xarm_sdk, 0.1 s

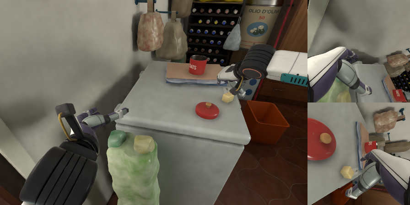R 507 -552 67, 5 -55 -83, 100 9 0, 66, tips 15 -10 122, 16 104 118, 6 38 89, -9 32 82, -20 34 76. L 494 -62 127, 57 -80 -17, -73 -59 34, 93, tips 15 10 122, 21 -103 119, 4 -105 123, -13 -106 119, -28 -101 98. Camera 147 -37 394, 73 -34 -59, -43 -90 0
right.set_servo_cartesian([507.3, -552.1, 67.1, 179.8, 33.8, 95.1])
right.set_gripper_position(600)
right.move_thumb(15.2, -10.1, 122.1)
right.move_index(15.7, 103.6, 118.5)
right.move_middle(6.0, 37.7, 89.3)
right.move_ring(-9.4, 32.2, 82.1)
right.move_little(-19.7, 33.5, 75.5)
left.set_servo_cartesian([493.6, -62.1, 127.0, 115.7, -67.6, 11.5])
left.set_gripper_position(850)
left.move_thumb(15.0, 9.7, 122.0)
left.move_index(21.3, -103.4, 119.1)
left.move_middle(4.0, -104.9, 122.9)
left.move_ring(-12.6, -105.6, 119.4)
left.move_little(-28.4, -101.5, 98.4)

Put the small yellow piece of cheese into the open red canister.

right.set_servo_cartesian([507.4, -553.8, 60.6, 179.8, 33.7, 94.8])
right.set_gripper_position(538)
right.move_thumb(15.2, -4.6, 122.1)
right.move_index(15.7, 99.1, 120.0)
right.move_middle(5.8, 36.8, 86.6)
right.move_ring(-8.6, 31.3, 78.7)
right.move_little(-18.0, 32.9, 70.9)
left.set_servo_cartesian([493.8, -62.0, 126.9, 115.7, -67.7, 11.5])
